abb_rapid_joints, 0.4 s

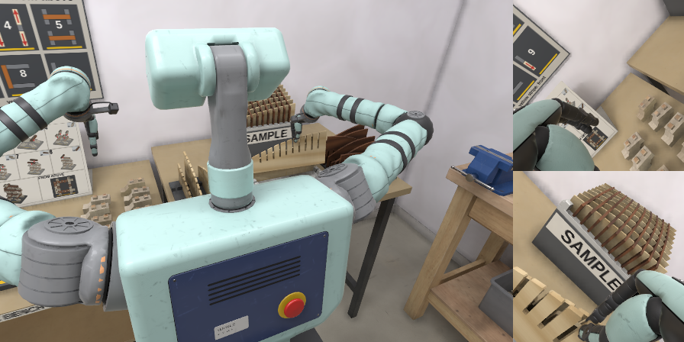R joints 69 92 -58 98 93 -63 53, 564 -425 169, 4 -1 -100, 100 -8 4, 0, tips 15 32 104, 14 46 106, 5 38 53. L joints 82 65 -43 110 105 -114 94, 537 202 263, 0 0 -100, -100 0 0, 81, tips 13 10 103, 18 -89 104, 3 -89 105. Torso joints 229. Base. Camera -317 132 658, 77 -36 -52, -40 -92 4
T_ROB_R: MoveAbsJ [68.8,91.9,-58.5,98.0,93.4,-63.1,53.0], vmax, fine, tool0;
T_ROB_R: g_MoveTo 0.0;
T_ROB_R: Set_thumb [14.7,32.4,104.1];
T_ROB_R: Set_index [13.5,45.7,106.0];
T_ROB_R: Set_middle [5.2,38.1,52.7];
T_ROB_L: MoveAbsJ [81.9,65.5,-42.7,109.5,105.0,-113.6,94.3], vmax, fine, tool0;
T_ROB_L: g_MoveTo 80.6;
T_ROB_L: Set_thumb [12.7,10.3,103.3];
T_ROB_L: Set_index [17.8,-89.0,104.3];
T_ROB_L: Set_middle [3.5,-89.5,105.3];
Set_torso [229.4];
Set_base [0.0,0.0,0.0];

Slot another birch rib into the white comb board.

T_ROB_R: MoveAbsJ [66.7,91.3,-59.0,98.3,90.6,-60.5,53.5], vmax, fine, tool0;
T_ROB_R: Set_thumb [16.7,44.4,99.5];
T_ROB_R: Set_index [15.6,33.9,101.7];
T_ROB_R: Set_middle [5.2,38.1,52.6];
